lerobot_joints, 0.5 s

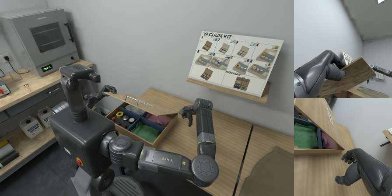R joints 87 74 -70 101 105 -69 -25, 469 -331 188, 0 0 -100, 64 77 0, 58, tips 15 10 125, 21 83 125, 4 83 125, -12 83 122, -28 86 110. L joints 8 29 14 103 143 -65 -38, 402 227 226, 1 -100 0, -57 0 -82, 0, tips 16 -37 125, 23 -51 126, 4 -52 125, -12 -52 120, -27 -52 109. Torso joints 247. Base. Camera -216 -576 903, 63 49 -60, 58 -81 -6
{"right_j1.pos": 87.2, "right_j2.pos": 74.3, "right_j3.pos": -70.1, "right_j4.pos": 101.1, "right_j5.pos": 105.2, "right_j6.pos": -68.9, "right_j7.pos": -24.8, "right_grip.pos": 61, "right_thumb_x.pos": 15.0, "right_thumb_y.pos": 10.2, "right_thumb_z.pos": 124.5, "right_index_x.pos": 21.1, "right_index_y.pos": 83.3, "right_index_z.pos": 125.3, "right_middle_x.pos": 3.7, "right_middle_y.pos": 83.5, "right_middle_z.pos": 125.0, "right_ring_x.pos": -12.2, "right_ring_y.pos": 83.5, "right_ring_z.pos": 121.7, "right_little_x.pos": -27.8, "right_little_y.pos": 86.0, "right_little_z.pos": 109.5, "left_j1.pos": 7.7, "left_j2.pos": 28.6, "left_j3.pos": 13.8, "left_j4.pos": 103.3, "left_j5.pos": 142.5, "left_j6.pos": -64.7, "left_j7.pos": -37.9, "left_grip.pos": 0, "left_thumb_x.pos": 15.9, "left_thumb_y.pos": -36.5, "left_thumb_z.pos": 124.7, "left_index_x.pos": 22.6, "left_index_y.pos": -51.2, "left_index_z.pos": 125.8, "left_middle_x.pos": 4.3, "left_middle_y.pos": -52.0, "left_middle_z.pos": 124.7, "left_ring_x.pos": -12.3, "left_ring_y.pos": -52.5, "left_ring_z.pos": 120.5, "left_little_x.pos": -27.2, "left_little_y.pos": -51.8, "left_little_z.pos": 109.5, "t1.pos": 246.6, "forward.pos": 0.0, "left.pos": 0.0, "turn_left.pos": 0.0}

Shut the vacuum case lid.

{"right_j1.pos": 94.8, "right_j2.pos": 74.3, "right_j3.pos": -66.3, "right_j4.pos": 106.9, "right_j5.pos": 101.0, "right_j6.pos": -78.5, "right_j7.pos": -5.7, "right_grip.pos": 43, "right_thumb_x.pos": 15.1, "right_thumb_y.pos": 17.3, "right_thumb_z.pos": 124.5, "right_index_x.pos": 21.1, "right_index_y.pos": 73.1, "right_index_z.pos": 125.4, "right_middle_x.pos": 3.7, "right_middle_y.pos": 72.8, "right_middle_z.pos": 125.1, "right_ring_x.pos": -12.2, "right_ring_y.pos": 74.4, "right_ring_z.pos": 121.7, "right_little_x.pos": -27.8, "right_little_y.pos": 76.4, "right_little_z.pos": 109.6, "left_j1.pos": 6.0, "left_j2.pos": 24.4, "left_j3.pos": 15.5, "left_j4.pos": 100.2, "left_j5.pos": 143.3, "left_j6.pos": -73.2, "left_j7.pos": -46.8, "left_grip.pos": 0, "left_thumb_x.pos": 20.5, "left_thumb_y.pos": -71.1, "left_thumb_z.pos": 108.3, "left_index_x.pos": 18.7, "left_index_y.pos": -32.3, "left_index_z.pos": 116.8, "left_middle_x.pos": 4.9, "left_middle_y.pos": -44.6, "left_middle_z.pos": 121.4, "left_ring_x.pos": -11.9, "left_ring_y.pos": -49.4, "left_ring_z.pos": 119.1, "left_little_x.pos": -27.2, "left_little_y.pos": -50.5, "left_little_z.pos": 108.4, "t1.pos": 246.6, "forward.pos": 0.0, "left.pos": -0.2, "turn_left.pos": 0.0}
